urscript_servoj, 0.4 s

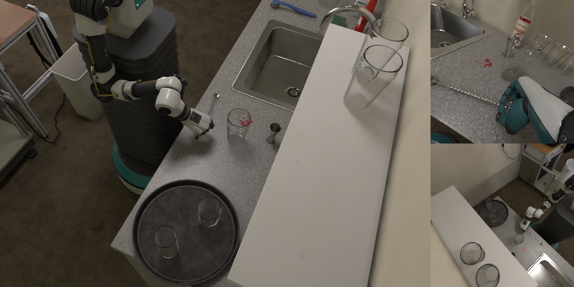R joints -4 10 123 23 -80 8, 407 -200 31, -2 27 -96, 100 9 0, 0, tips 18 37 106, 19 52 108, 7 45 63, -10 43 56, -22 42 51. Torso joints 454. Camera 706 -867 1079, -18 50 -85, 91 41 5
servoj([-0.0690, 0.1714, 2.1420, 0.4031, -1.4017, 0.1459])
rq_move(255)
set_thumb([0.018, 0.037, 0.106])
set_index([0.019, 0.052, 0.108])
set_middle([0.007, 0.045, 0.063])
set_ring([-0.010, 0.043, 0.056])
set_little([-0.022, 0.042, 0.051])
set_torso([0.454])

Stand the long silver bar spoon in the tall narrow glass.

servoj([0.1082, 0.2799, 2.1731, 0.3182, -1.6091, -0.0016])
rq_move(254)
set_thumb([0.019, 0.041, 0.104])
set_index([0.019, 0.048, 0.106])
set_middle([0.007, 0.045, 0.064])
set_little([-0.021, 0.042, 0.051])
